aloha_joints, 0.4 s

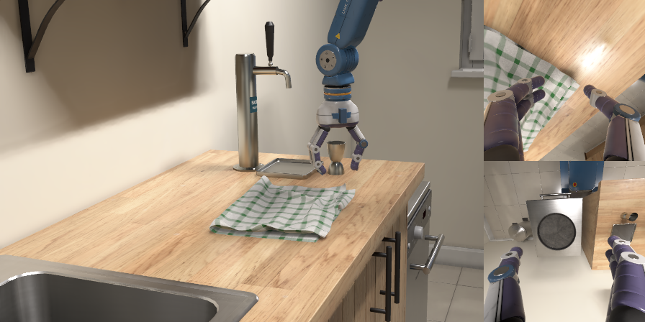R joints 164 1 84 -1 -79 -90, 533 -234 1334, 0 0 -100, 0 100 0, 126, tips 0 -75 146, 12 74 147, -12 74 147. L joints 135 20 112 -35 -24 53, 485 305 975, 0 0 -100, -82 -57 0, 59, tips 0 39 146, 12 -38 146, -12 -38 146. Torso joints 838. Camera 76 1709 1340, 40 -88 -23, -91 -41 -4
[2.359, 0.357, 1.953, -0.615, -0.425, 0.919, 0.47, 0.000, 0.039, 0.146, 0.012, -0.038, 0.146, -0.012, -0.038, 0.146, 2.871, 0.022, 1.472, -0.022, -1.382, -1.576, 1.00, 0.000, -0.075, 0.146, 0.012, 0.074, 0.147, -0.012, 0.074, 0.147, 0.838]

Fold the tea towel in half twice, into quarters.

[2.319, 0.353, 1.945, -0.648, -0.389, 1.015, 0.38, 0.000, 0.032, 0.146, 0.012, -0.031, 0.147, -0.012, -0.031, 0.146, 2.869, 0.024, 1.470, -0.023, -1.382, -1.576, 1.00, 0.000, -0.075, 0.146, 0.012, 0.074, 0.147, -0.012, 0.074, 0.147, 0.838]
